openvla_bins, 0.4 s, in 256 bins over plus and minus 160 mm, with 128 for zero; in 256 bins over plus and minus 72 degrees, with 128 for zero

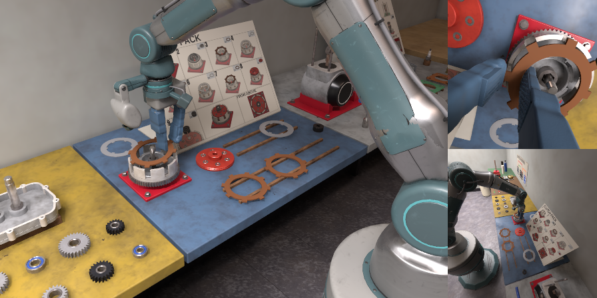R -142 -14 966, 1 84 54, -74 37 -56, 21. Base. Camera 584, 1 -85 -52

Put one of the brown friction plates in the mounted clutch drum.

128 134 132 127 128 128 35 128 128 128
